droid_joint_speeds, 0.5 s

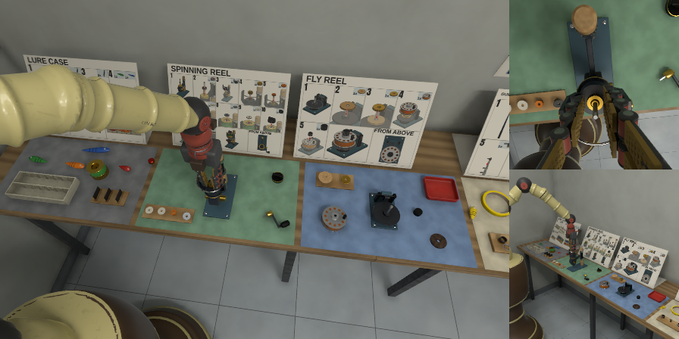R joints 46 17 20 98 0 44 155, 418 -403 168, 0 -1 -100, -36 -93 1, 25. Torso joints 157. Base. Camera -58 -470 932, 54 -7 -84, -17 -99 -2

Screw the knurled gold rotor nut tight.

[0.00, -0.01, 0.01, -0.01, 0.01, 0.01, -1.13, 0.81, 0.000, 0.000, 0.000, 0.000]
